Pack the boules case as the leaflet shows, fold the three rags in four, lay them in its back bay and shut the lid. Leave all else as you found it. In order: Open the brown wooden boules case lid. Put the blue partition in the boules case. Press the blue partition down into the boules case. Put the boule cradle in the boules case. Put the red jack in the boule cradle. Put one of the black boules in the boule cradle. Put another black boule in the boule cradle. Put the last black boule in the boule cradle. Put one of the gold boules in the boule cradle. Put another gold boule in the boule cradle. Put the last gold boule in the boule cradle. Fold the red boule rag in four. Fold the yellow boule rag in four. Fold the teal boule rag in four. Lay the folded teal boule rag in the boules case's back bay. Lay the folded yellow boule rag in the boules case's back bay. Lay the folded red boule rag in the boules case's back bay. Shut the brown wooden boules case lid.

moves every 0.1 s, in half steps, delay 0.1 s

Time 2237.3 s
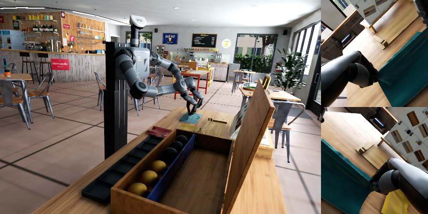C516 R565612612494600501595506469000t516540624i524551625m506552627r487548621e472564563 L585613664495600502415495553000t513455622i524451624m506448627r487452621e530538757

R525526493499500498500 L523526492
R521526494 L521524493
R515526495499502498500 L515520495499500498500
R511524496 L511518496
R509520497 L508518497e505506490
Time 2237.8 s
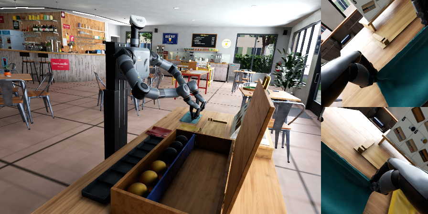C516 R571619611495600500595505468000t516540624i524551625m506552627r487548621e474565566 L590620663496600502416496554000t513455622i524451624m506448627r487452621e532543753

R507516495 L505518496
R508514497 L506516498
R506512498 L504514499
R504508499 L503508501
R502506499 L500504500
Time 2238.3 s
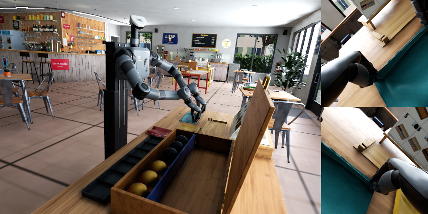C516 R572622610495600500595504468000t516540624i524551625m506552627r487548621e475566567 L592624662496600502416496554000t513455622i524451624m506448627r487452621e532544751

R502502499
hold
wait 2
R502500499t506535482i498480490m500486492 L501500497t508470484i498520490m500513492r500499500
R504500499t504523490i499488494m500492494r500502500 L505500496t506482493i499511495m500508495r500498500
R506500500t502502498i500502499m500504498r499508500 L507502495t504503500i500495500m500497498r499491500
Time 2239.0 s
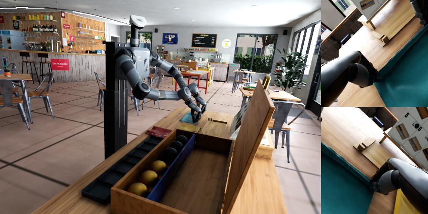C516 R573623610496600500595504468000t516540624i524552625m506552627r487548621e475566568 L592624662496600502416496554000t513456622i524451625m506447627r487451621e533545750

R508500497t501501500i500501500m500500498r500504500 L507502495t504504501m500500498r500495500
R508498497t501494500i501505499m500505498r499508500 L505500496t505511502i501489501m500495498r499492500
R508498497t501496500i500503499m500503499r500503500 L507498495t505507502i500495500m500499498r500498500
R508498499t501491499i501508498m500508499r499508500 L507498495t502509500i501492499m500493499r499493500
R508500497t500489500i501511500m500511500r499511500 L507498495t500510499i501491499m500490500r499491500
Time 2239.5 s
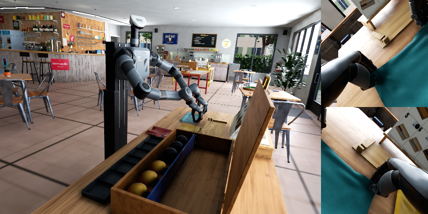C516 R575623610496600500595504468007t517535623i525558624m506559624r486558621e477565569 L594624660496600502416496554008t518466624i525441625m506442624r486442621e534545749

Rt500490500r499509500 Lt499509499i501491500m500490500r499491500
Rr499506500 Lt499506500m500494501r499493500
R498494501r500503500 L500494500
R498486501 L500488500
R500478500i500501500e505490490 L501478502
